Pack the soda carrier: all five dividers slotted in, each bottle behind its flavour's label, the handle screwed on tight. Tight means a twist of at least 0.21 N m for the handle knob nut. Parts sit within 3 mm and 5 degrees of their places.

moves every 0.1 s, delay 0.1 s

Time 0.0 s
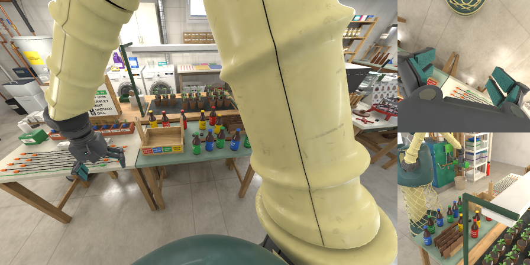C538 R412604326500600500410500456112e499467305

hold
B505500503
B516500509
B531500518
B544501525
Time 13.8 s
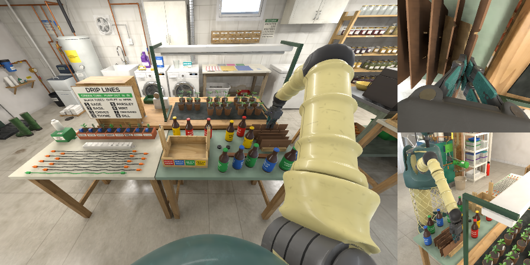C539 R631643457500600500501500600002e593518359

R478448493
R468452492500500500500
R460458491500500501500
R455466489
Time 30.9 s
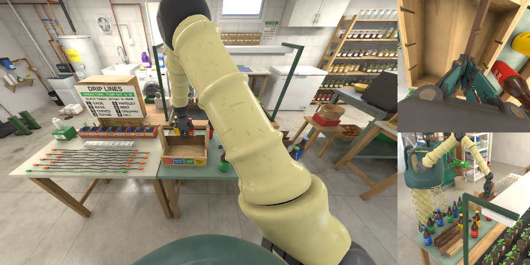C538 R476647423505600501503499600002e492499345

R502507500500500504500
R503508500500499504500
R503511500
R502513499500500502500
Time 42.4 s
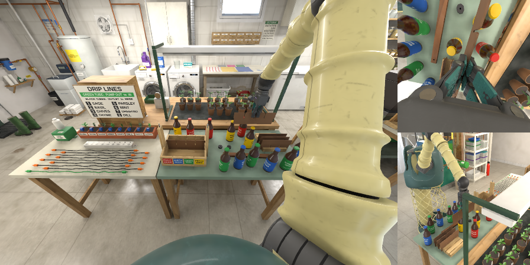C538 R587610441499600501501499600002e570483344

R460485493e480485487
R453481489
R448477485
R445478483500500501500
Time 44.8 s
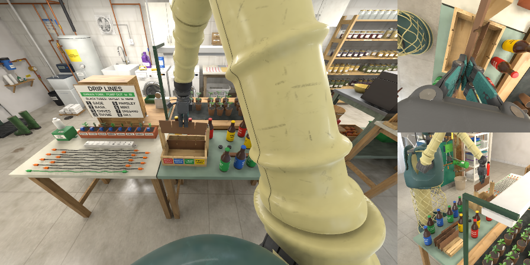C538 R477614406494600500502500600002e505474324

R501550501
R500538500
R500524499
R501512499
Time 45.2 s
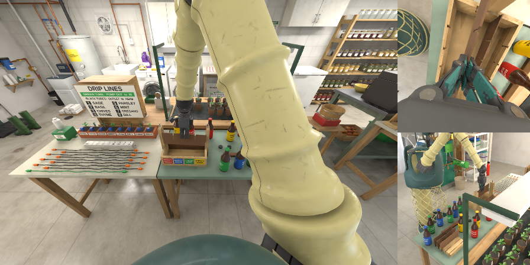C539 R477633406494600500502500600002e502482333

R501505499
R500502500
hold
hold
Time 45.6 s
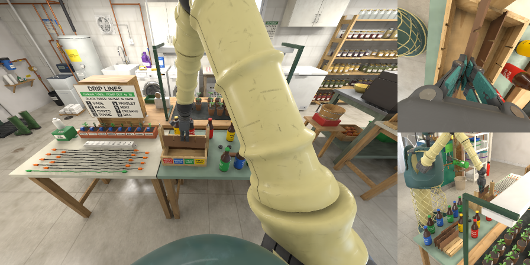C538 R477635406494600501502500600002e502483334

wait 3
R499498500
R499497500
hold
hold
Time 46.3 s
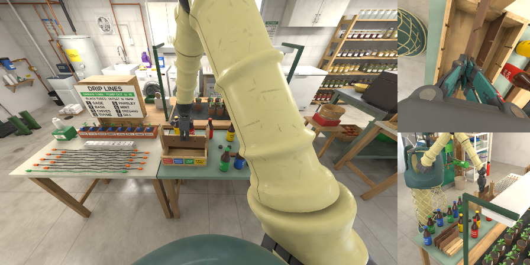C538 R477635406494600501502500600002e502483334

R500500499
R500506499500500501500
R500512499500501501500
R500516499
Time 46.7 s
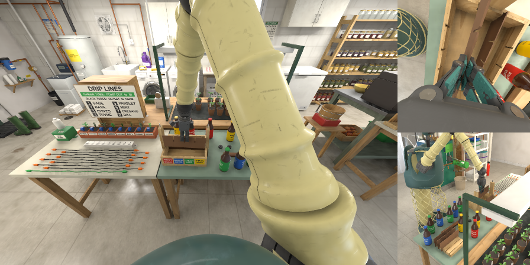C538 R477637406493600501503500600002e502484336

R500516500
R500510500
hold
R500499499
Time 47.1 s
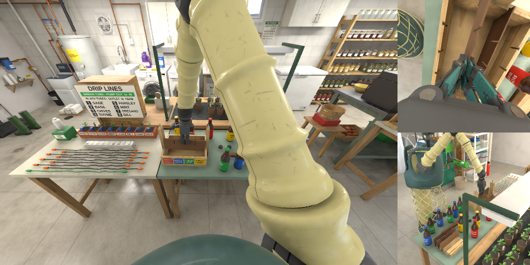C538 R477642406493600501503500600002e502486338

hold
hold
R500504500
R499507500500500501500
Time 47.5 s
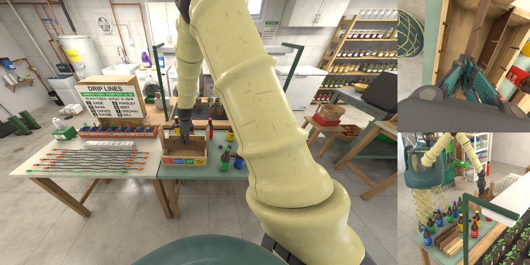C538 R477642406493600501503500600002e502487339

R499509500
R500509500
R503507499
R505504499
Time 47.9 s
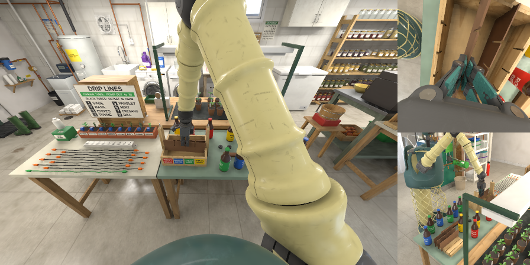C538 R478646406492600500503500600002e502489341

R503504499500500498500
R499506500500500496500
R498508500500500495500
R498509500500500495500
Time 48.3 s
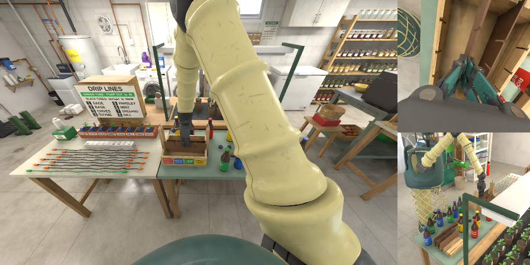C538 R478648406496600500503500600002e498491341

R498512500
R499515500
R499517500500500499500
R500516500
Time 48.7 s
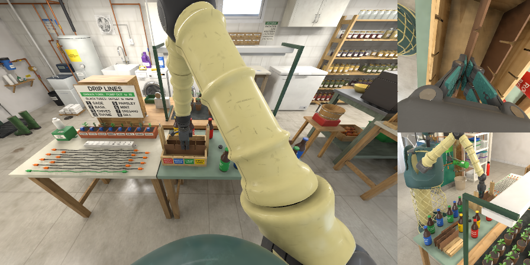C538 R477655406499600500503500600002e492496342

R500510499
hold
hold
hold
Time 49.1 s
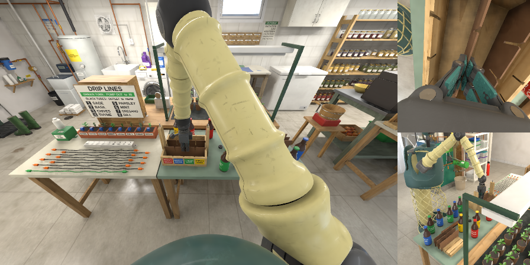C538 R477657406500600500503500600002e491497344

R500500500500500500514
R500500500500500500512
hold
hold
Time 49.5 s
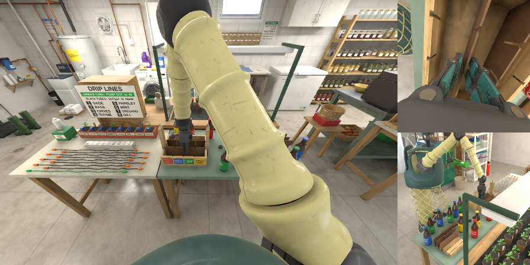C538 R477657406500600500503500600018e491497344

hold
hold
R500487499
R502473499e508482487
R508461497e514473481
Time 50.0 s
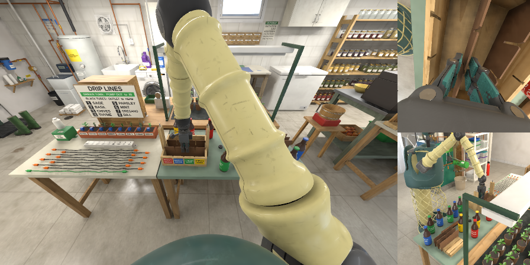C539 R477654405500600500503500600018e493494340

R516455494
R526457491
R534463488
R541471486
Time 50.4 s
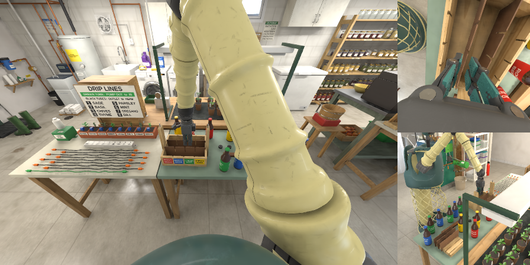C538 R487634402499600501503499600018e502480331

R546476485
R548483483
R551488482
R552492482499499499500
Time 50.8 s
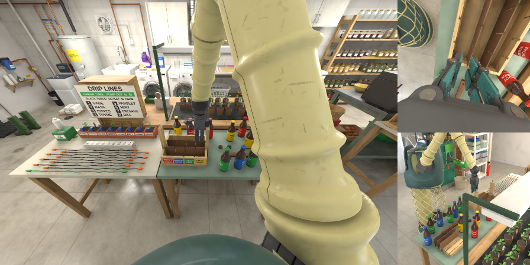C538 R505626396499600501503499600018e517471325

R552495483e536487493
R552497484e536489495
R552499486500500499504
R552499493
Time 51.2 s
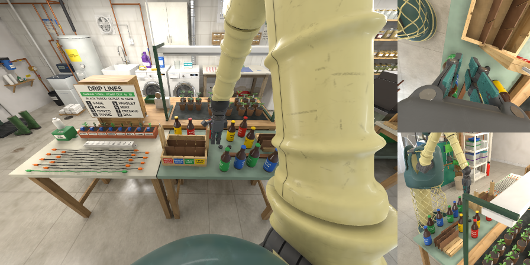C538 R528624389499600500502500600019e533466322

R553499500
R555500507
R555501512
R553500516e536506509
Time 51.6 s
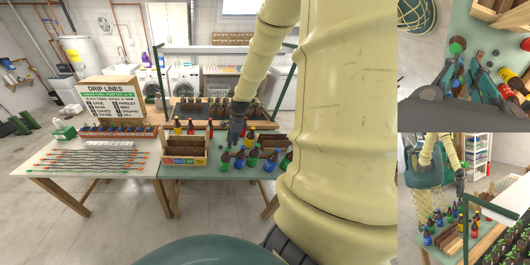C538 R551624390499600500502500600022e548466324

R552499518500499499500e536507509
R551499519
R551500519
R551500520
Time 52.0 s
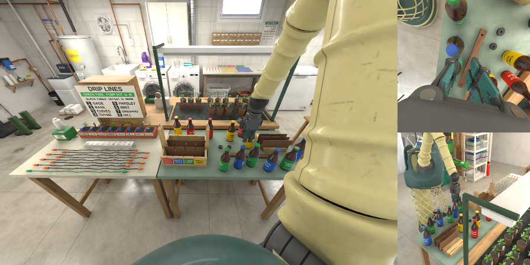C538 R573624397499600500501500600022e563470328

R550500520
R549500520e530513509
R549501520
R550503521
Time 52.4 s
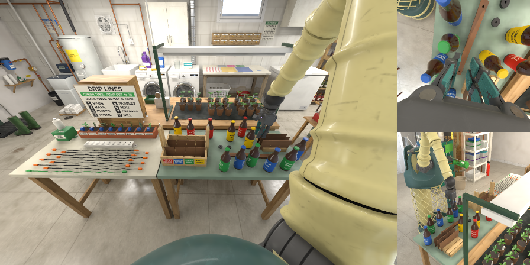C538 R595624406499600500501500600022e577475332

R550505521
R550508521500499499500e531521512
R548511521
R547516520
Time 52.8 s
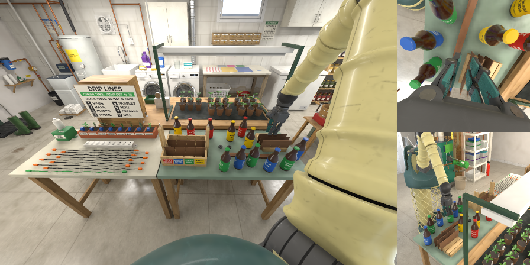C538 R617627415500600500500500600022e590484337

R544522519
R535530515
R526537510
R514532505e516524513
